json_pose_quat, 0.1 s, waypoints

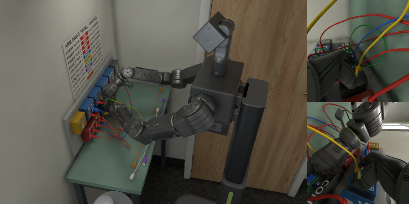R 666 -69 1045, 72 13 -68, -20 98 -3, 6, tips 16 26 91, 15 51 92, 5 38 53, -9 36 47, -18 35 43. L 666 -83 926, 72 11 -68, -15 99 0, 6, tips 16 -25 91, 15 -50 92, 5 -38 52, -9 -36 47, -18 -35 43. Base. Camera -73 1001 1975, 30 -74 -60, -93 -38 0
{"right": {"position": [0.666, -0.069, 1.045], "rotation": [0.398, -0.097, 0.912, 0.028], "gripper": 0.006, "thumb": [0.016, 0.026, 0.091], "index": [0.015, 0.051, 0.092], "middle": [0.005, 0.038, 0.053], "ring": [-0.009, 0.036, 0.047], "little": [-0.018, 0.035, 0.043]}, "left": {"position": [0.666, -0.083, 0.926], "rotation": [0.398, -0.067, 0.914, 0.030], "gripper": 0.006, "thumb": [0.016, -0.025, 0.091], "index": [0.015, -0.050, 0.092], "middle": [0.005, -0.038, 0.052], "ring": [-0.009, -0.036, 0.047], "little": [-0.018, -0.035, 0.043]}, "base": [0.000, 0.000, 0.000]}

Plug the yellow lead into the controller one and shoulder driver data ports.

{"right": {"position": [0.673, -0.068, 1.046], "rotation": [0.405, -0.096, 0.909, 0.029], "gripper": 0.000, "thumb": [0.017, 0.047, 0.079], "index": [0.019, 0.033, 0.080], "ring": [-0.009, 0.035, 0.047]}, "left": {"position": [0.673, -0.080, 0.925], "rotation": [0.413, -0.058, 0.909, 0.029], "gripper": 0.000, "thumb": [0.017, -0.042, 0.082], "index": [0.018, -0.035, 0.083], "middle": [0.005, -0.038, 0.053], "ring": [-0.009, -0.035, 0.047], "little": [-0.018, -0.035, 0.042]}, "base": [0.000, 0.001, -0.001]}
